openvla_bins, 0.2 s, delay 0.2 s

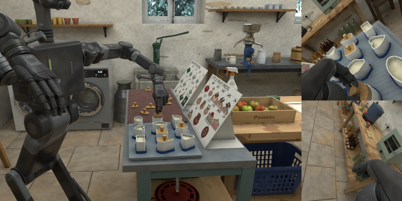R -279 13 667, 0 95 32, 89 14 -43, 96, tips 15 -12 123, 21 106 124, 4 106 125, -13 107 122, -28 104 102. L 37 49 1351, 0 96 29, -20 -28 94, 10, tips 15 -34 124, 23 -59 125, 6 -58 125, -10 -43 56, -22 -42 51. Base. Camera 587, 0 -95 -32

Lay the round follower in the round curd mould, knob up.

128 128 128 128 128 128 255 128 128 128 128 128 128 128 128 128 128 128 128 128 128 128 128 133 129 128 128 128 0 128 128 128 128 128 128 128 128 128 128 128 128 128 128 128 128 128 128
